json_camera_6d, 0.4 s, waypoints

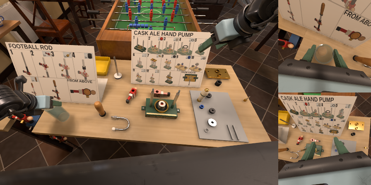R 254 -162 436, -13 10 99, 96 -22 15, 61. L -391 53 548, -4 14 99, 100 -7 6, 57. Base. Camera 582, 0 -59 -81
{"right": {"position": [0.254, -0.162, 0.436], "rotation": [-0.232, -0.970, 0.073, 0.964, -0.219, 0.149], "gripper": 0.061}, "left": {"position": [-0.391, 0.053, 0.548], "rotation": [-0.081, -0.987, 0.136, 0.996, -0.074, 0.055], "gripper": 0.057}, "base": [0.000, 0.000, 0.000]}

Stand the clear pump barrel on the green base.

{"right": {"position": [0.389, -0.228, 0.396], "rotation": [-0.372, -0.927, 0.054, 0.904, -0.348, 0.249], "gripper": 0.061}, "left": {"position": [-0.391, 0.054, 0.549], "rotation": [-0.083, -0.987, 0.136, 0.996, -0.076, 0.055], "gripper": 0.048}, "base": [0.000, 0.000, 0.000]}
